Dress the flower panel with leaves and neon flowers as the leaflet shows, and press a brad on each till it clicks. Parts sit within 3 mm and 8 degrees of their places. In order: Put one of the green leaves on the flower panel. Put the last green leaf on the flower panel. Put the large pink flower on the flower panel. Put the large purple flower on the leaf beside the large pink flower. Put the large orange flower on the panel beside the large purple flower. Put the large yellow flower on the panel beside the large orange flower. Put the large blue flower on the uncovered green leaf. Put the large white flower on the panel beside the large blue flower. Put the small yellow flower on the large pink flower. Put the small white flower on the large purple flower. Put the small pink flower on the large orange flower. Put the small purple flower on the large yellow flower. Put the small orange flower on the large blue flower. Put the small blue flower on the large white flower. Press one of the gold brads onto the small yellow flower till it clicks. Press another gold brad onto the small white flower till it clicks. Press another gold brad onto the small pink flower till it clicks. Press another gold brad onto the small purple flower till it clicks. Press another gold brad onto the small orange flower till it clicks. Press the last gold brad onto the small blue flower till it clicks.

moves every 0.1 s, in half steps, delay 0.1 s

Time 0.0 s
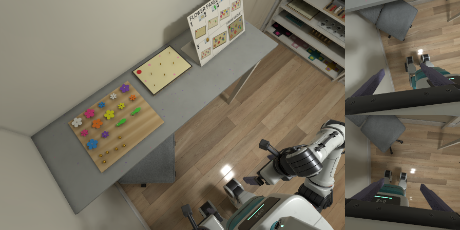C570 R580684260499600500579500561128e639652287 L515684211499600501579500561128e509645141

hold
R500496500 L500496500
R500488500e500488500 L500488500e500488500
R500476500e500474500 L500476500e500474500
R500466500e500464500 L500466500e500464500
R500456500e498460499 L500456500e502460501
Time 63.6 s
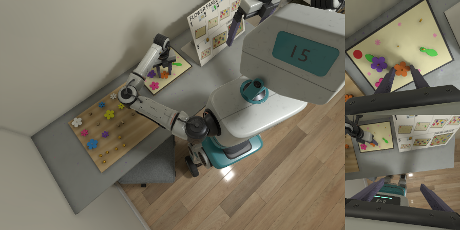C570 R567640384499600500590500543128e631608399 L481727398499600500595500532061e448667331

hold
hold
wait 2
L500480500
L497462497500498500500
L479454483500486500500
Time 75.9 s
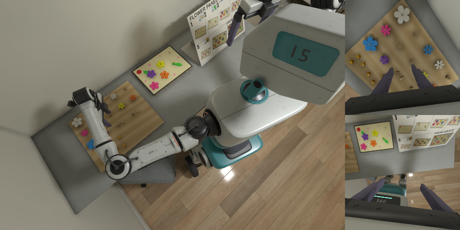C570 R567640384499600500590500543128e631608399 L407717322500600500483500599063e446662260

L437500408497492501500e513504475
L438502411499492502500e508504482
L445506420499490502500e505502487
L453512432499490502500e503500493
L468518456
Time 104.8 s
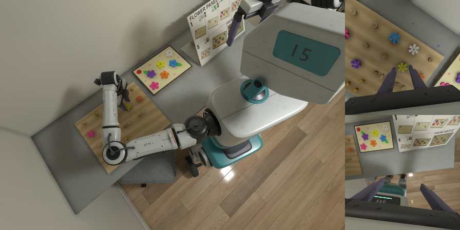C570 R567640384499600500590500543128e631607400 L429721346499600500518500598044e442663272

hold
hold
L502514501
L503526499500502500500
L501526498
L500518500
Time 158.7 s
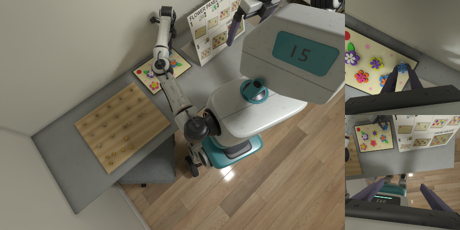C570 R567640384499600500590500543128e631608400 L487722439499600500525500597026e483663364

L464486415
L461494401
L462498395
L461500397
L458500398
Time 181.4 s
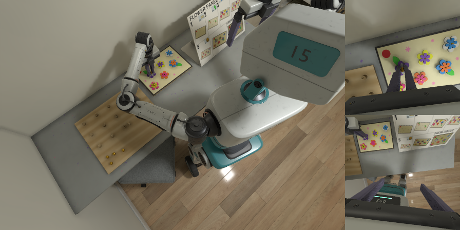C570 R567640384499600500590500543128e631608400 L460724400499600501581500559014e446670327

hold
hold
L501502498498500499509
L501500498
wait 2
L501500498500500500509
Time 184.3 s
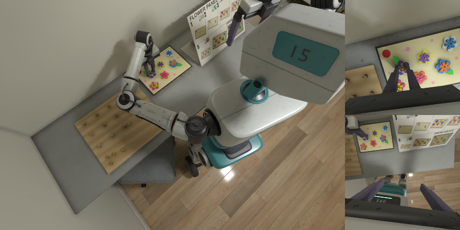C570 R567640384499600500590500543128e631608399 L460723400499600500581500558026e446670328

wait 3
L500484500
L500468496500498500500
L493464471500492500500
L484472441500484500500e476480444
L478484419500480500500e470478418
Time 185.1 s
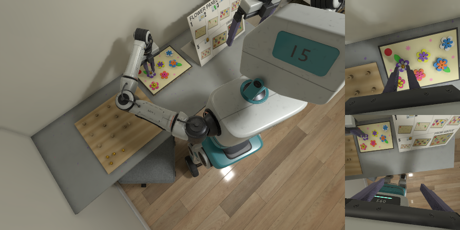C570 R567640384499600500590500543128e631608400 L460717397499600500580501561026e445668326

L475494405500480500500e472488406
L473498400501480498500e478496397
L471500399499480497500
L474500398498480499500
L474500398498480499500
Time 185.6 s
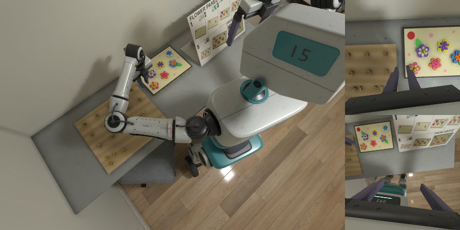C570 R567640384499600500590500543128e631608400 L453715372499600501567500574026e439665300

L473502400498480499500
L473502400498480499500
L473500400498480499500
L473498400498480499500
L473500400498480499500
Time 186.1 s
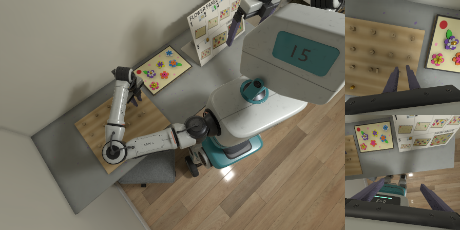C570 R567640384499600500590500543128e631608400 L445715345499600501551500586026e442663271

L473500400498480499500
L473500400498480499500
L473500400498480499500
L473500400498480499500
L472502401498480499500e563494433
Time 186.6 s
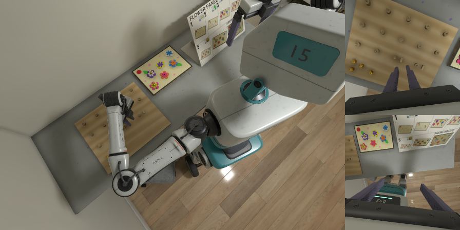C570 R567640384499600500590500543128e631608400 L437715315499600501532500595026e460659241

L472504401498480499500e561500443
L474506402499478502500e562500450
L477516415499480502500e556498459
L481526431498482499500e539500473
L487532458498484499500
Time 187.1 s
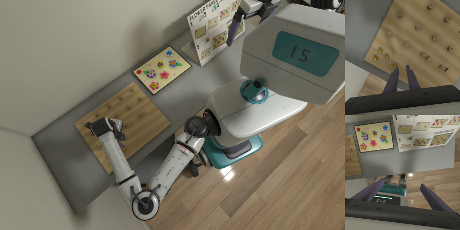C570 R567640384499600500590500543128e631608400 L431717292499600501515499599026e473659230

L494528482497490501500
L498516495499496502500
hold
L500500500
hold
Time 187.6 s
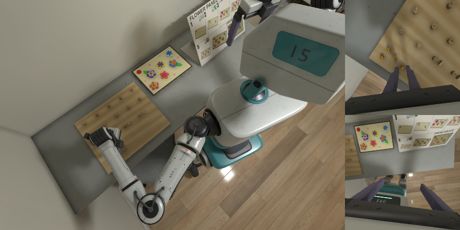C570 R567640384499600500590500543128e631608399 L429723286499600500507500600026e477659228

hold
L501514498
L501526498
L501524498
L500518500
L500510500
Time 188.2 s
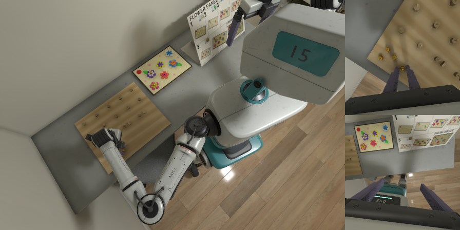C570 R567640384499600500590500543128e631608399 L429727285499600500508500600026e477659227

L500504500
hold
L500500500500500500481
L500500500
hold
hold
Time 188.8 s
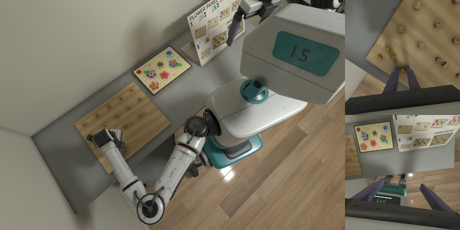C570 R567640384499600500590500543128e631608399 L429728285499600500508500600022e477658227

hold
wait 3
L500480500
L501462503
L510454522500510500500e489502506
L521456548498520499500e471506516
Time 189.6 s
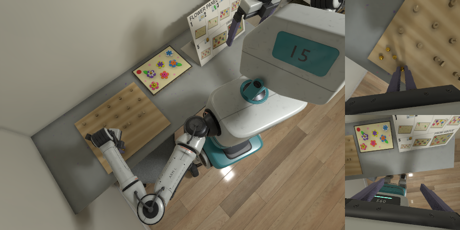C570 R567640384499600500590500543128e631608400 L429723286499600500508500600014e476658228

L532472574498524499500
L540488591500524500500
L545496599501524498500
L545500599501524498500
L545502599503524499500
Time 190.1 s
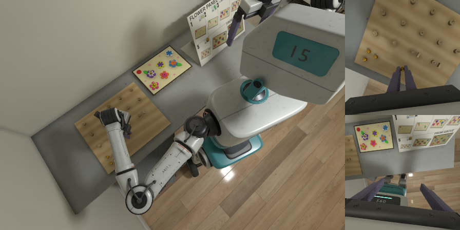C570 R567640384499600500590500543128e631608399 L440717308499600499530501595014e461659240

L545500599503524499500
L544500597500524500500
L544502597500524500500
L546500597503524499500
L548498598503524499500
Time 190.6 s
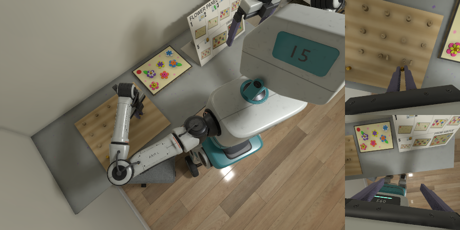C570 R567640384500600500590500543128e631608399 L452718335499600499551501586014e445663264

L545498599502524501500
L542498600500524500500e472512618
L544500601500524500500e483504617
L544500601502524501500
L543502598503524499500
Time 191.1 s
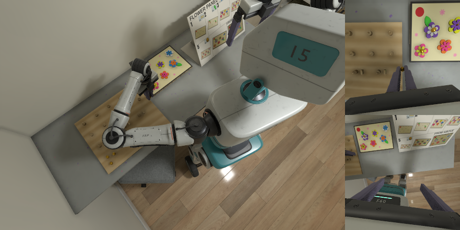C570 R567640384500600500590500543128e631608399 L463717359499600499568501574014e439665291

L544502597503524499500
L543502598502526501500
L543502598502526501500
L538504590503524499500
L532508574503522499500
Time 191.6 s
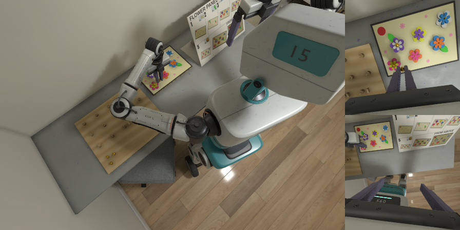C570 R567640384500600500590500543128e631608399 L475718386499600499583501556014e443667321

L522512551504518502500
L512516529504512502500
L503514512
L498510504
L500506500
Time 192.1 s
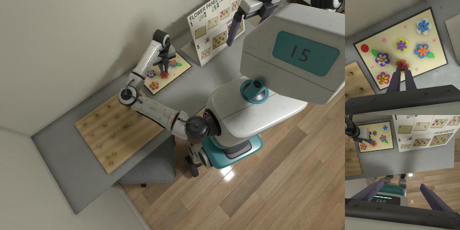C570 R567640384499600500590500543128e631608399 L481721398499600501590500543014e449668332

hold
hold
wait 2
L498502499
L498504499
L500506500
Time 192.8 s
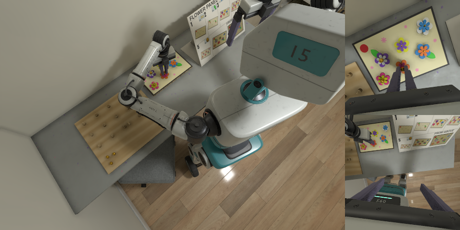C570 R567640384499600500590500543128e631608400 L481722398499600501590500544014e448668332

L500506500
L500508500
L500508500
L500506500
L500504500
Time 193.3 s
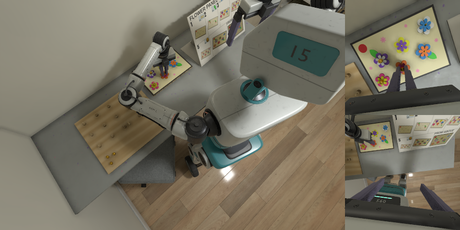C570 R567640384499600500590500543128e631608400 L481724398499600501590500544014e448669331

L500504500
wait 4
L500506500
L500510500
L500514500
L500518500
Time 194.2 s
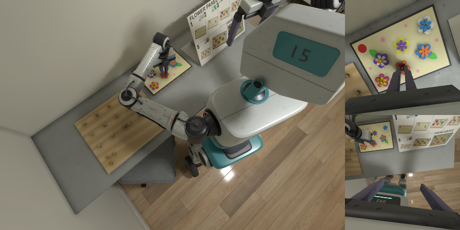C570 R567640384499600500590500543128e631608400 L481724398499600501590500544014e448670331

L498516499498500499500
hold
L498510499
L500504500
L500502500
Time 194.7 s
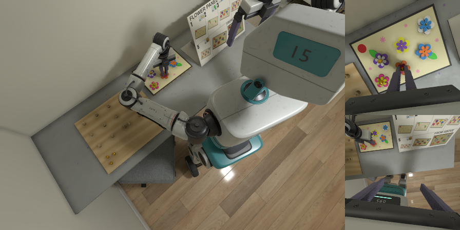C570 R567640384499600500590500543128e631608400 L481724398499600501590500544014e448670331

hold
hold
L498500499500500500509
hold
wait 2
L500500500500500500509
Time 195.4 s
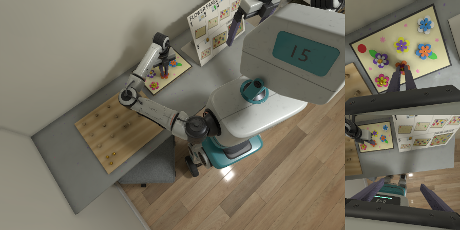C570 R567640384499600500590500543128e631608399 L481724398499600501590500544014e448670331

L500500500500500500509
L498500499500500500509
hold
L498500499500500500509
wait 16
L498498499
L498496499
hold
L500494500500500500509
hold
L502492501500500500509
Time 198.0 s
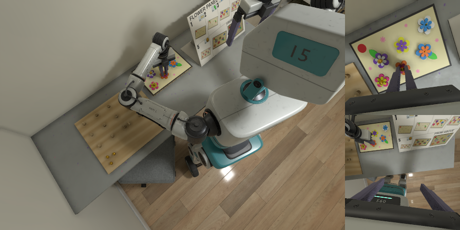C570 R567640384499600500590500543128e631608400 L480724398500600501590500544015e448670331

L502494501
hold
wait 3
L500498500500500500514
L500498500500500500511
hold
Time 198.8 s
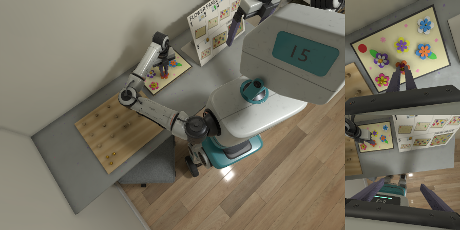C570 R567640384499600500590500543128e631608400 L480724398500600500590500544015e448669331

hold
hold
hold
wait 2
L500482500
L498466495500498500500
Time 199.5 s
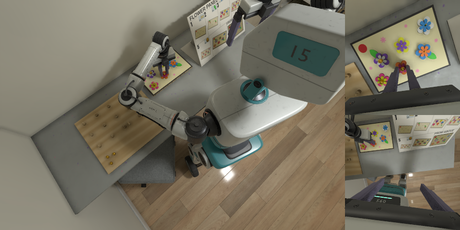C570 R567640384499600500590500543128e631608400 L480723398500600501590500544026e448669331

L487464473500490500500
L471474445500480500500
L458484424500474500500
L453494411500474500500
L453498406498474499500
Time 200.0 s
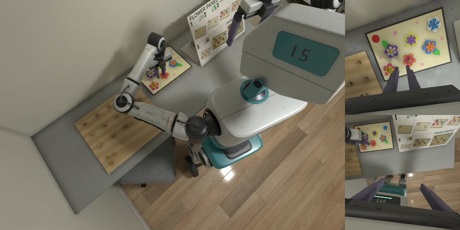C570 R567640384499600500590500543128e631608400 L473716385499600501582500557026e442667316

L453500406498474499500
L450500407498474499500
L450502407498474499500
L450502407498474499500
L450500407498474499500
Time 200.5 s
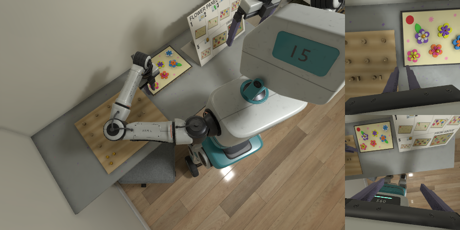C570 R567640384499600500590500543128e631608400 L461716362499600501567500574026e439666292

L449500405498474499500
L451500406497474501500
L450500407497474501500
L448500407498474499500
L449500405500474500500e549490410
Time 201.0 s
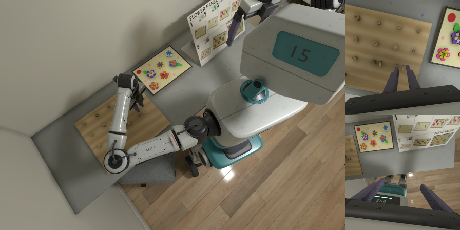C570 R567640384499600500590500543128e631608400 L448716337499600500547500588026e445662263

L451500406500474500500
L451500406498476499500
L449500405497476501500
L448500407499474502500
L448500407499474502500e546494457
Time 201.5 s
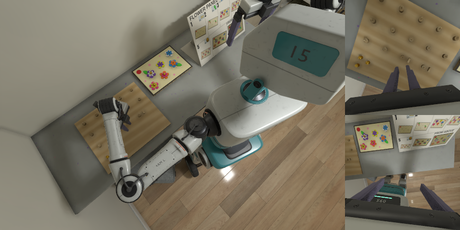C570 R567640384499600500590500543128e631608399 L434716311500600500525500597026e460659241

L449500405498474499500e542500463
L452504408498474499500e537500470
L458516419497474501500e529500477
L465524433499476502500
L478528458499480502500
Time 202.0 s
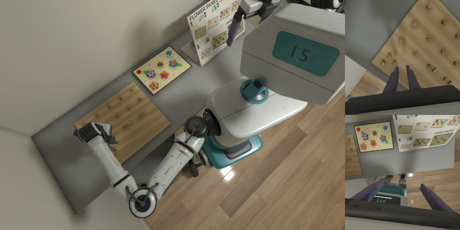C570 R567640384499600500590500543128e631608400 L419718285500600500498500600026e472658231

L491526481499486502500
L498516495
hold
hold
hold
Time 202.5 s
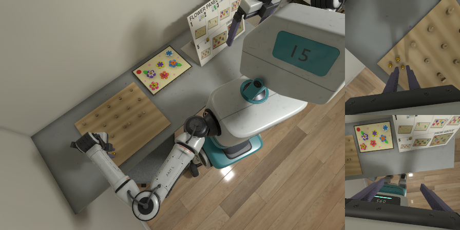C570 R567640384499600500590500543128e631608400 L417723281499600500490500599026e473658230

hold
L499514502
L500526504
L501526503
L500518500
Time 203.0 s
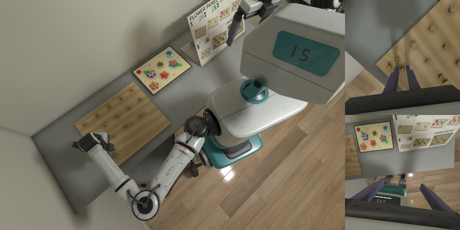C570 R567640384499600500590500543128e631608400 L417727281499600500490500599026e473658230

L500510500
hold
L500502500
L500502500500500500482
hold
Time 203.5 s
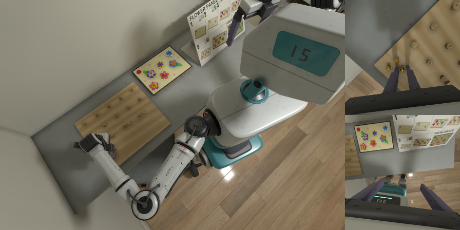C570 R567640384499600500590500543128e631608400 L417728281499600500490500599026e473658230

hold
hold
hold
hold
L500480500
L503460503
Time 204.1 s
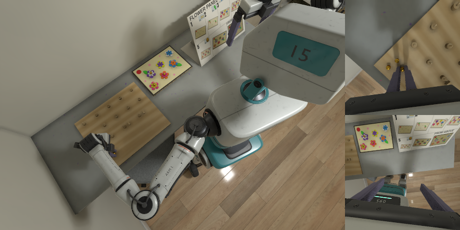C570 R567640384500600500590500543128e631608400 L417727281499600500490500599014e473658230

L511452524498508499500e491502505
L521456548498518499500
L529472575500522500500
L536490591501520498500
L541498600501520498500
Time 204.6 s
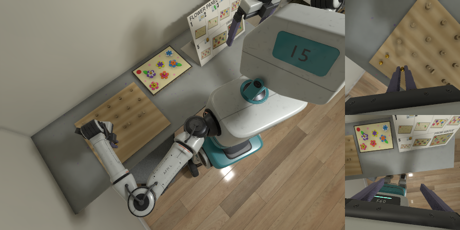C570 R567640384500600500590500543128e631608400 L423718294499600500502500600014e469658233

L540500601501520498500
L540498601500520500500
L541498600502520501500
L541500600503522499500
L541502600501522498500
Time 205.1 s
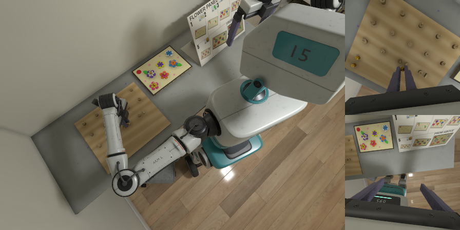C570 R567640384499600500590500543128e631608400 L435717324499600500524501597014e452660251

L541502600500520500500
L541500600502520501500
L541498600503520499500
L540500601501520498500
L540500601500520500500e476510605
